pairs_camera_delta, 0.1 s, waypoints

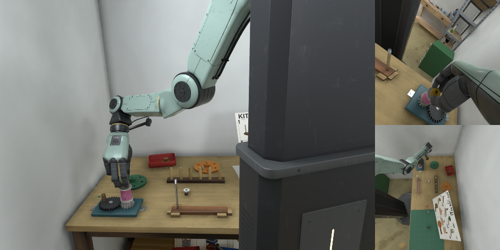R -217 190 946, 5 95 29, -7 30 -95, 19, tips 20 38 148, 31 76 150, 8 75 149, -13 51 67. Base. Camera 1321, -5 -96 -29

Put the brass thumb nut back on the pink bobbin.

position x=+2 y=+1 z=+1 rotation rx=+2.3 ry=+42.4 rz=+13.3 grip=-14 thumb thumb_x=+2 thumb_y=+24 thumb_z=-8 index index_x=-2 index_y=-13 index_z=-4 middle middle_x=+0 middle_y=-13 middle_z=-5 ring ring_x=+0 ring_y=+0 ring_z=+0 | base forward=+0 left=+0 turn_left=+0.0
